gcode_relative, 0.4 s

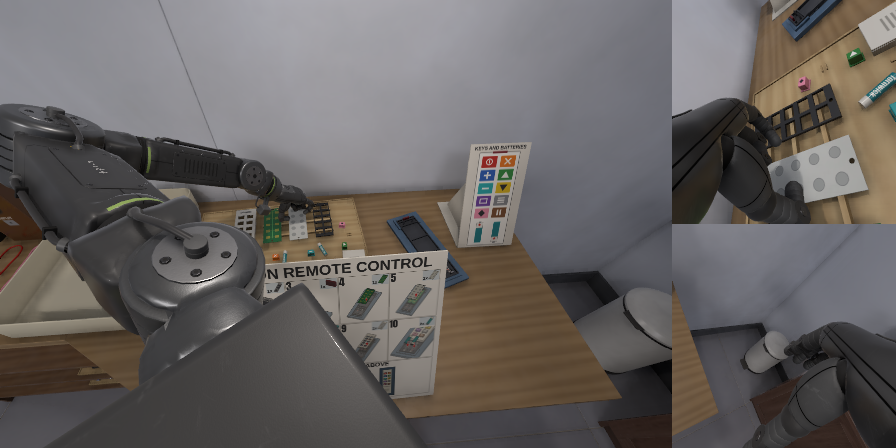R 506 -160 379, 0 0 -100, 100 0 0, 81, tips 13 -10 103, 18 89 104, 3 89 105, -11 90 102, -24 88 86. L 312 522 51, -2 1 -100, -99 17 2, 24, tips 13 -14 91, 13 -65 92, 5 -36 60, -8 -34 53, -18 -33 48. Base. Head 53 49. Camera 100 63 599, 39 52 -76, 80 -61 0

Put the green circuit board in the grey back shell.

T1 G91 G1 X-0.4 Y0.1 Z0.2
T2 G91 G1 X-44.2 Y29.7 Z-10.3 A-0.5 B-0.4 C-14.6 S31.5
